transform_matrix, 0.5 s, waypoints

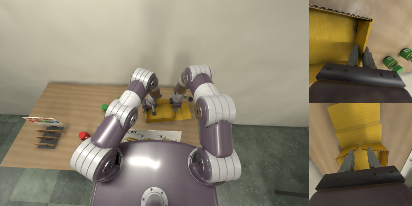R 472 -136 71, 1 -1 -100, -99 -10 -1, 40. L 450 80 49, -3 32 -95, -10 94 32, 18. Base. Camera 10 2 918, 51 1 -86, 3 -100 0
right matrix: 0.102 -0.995 0.009 0.472 -0.995 -0.102 -0.006 -0.136 0.007 -0.008 -1.000 0.071; gripper: 0.040
left matrix: -0.995 -0.099 -0.030 0.450 -0.103 0.941 0.322 0.080 -0.004 0.323 -0.946 0.049; gripper: 0.018
base: 0.000 0.000 0.000

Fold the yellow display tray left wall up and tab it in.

right matrix: 0.102 -0.995 0.004 0.471 -0.995 -0.102 -0.005 -0.136 0.005 -0.004 -1.000 0.067; gripper: 0.041
left matrix: -0.995 -0.087 -0.043 0.450 -0.097 0.903 0.418 0.081 0.003 0.420 -0.908 0.046; gripper: 0.013
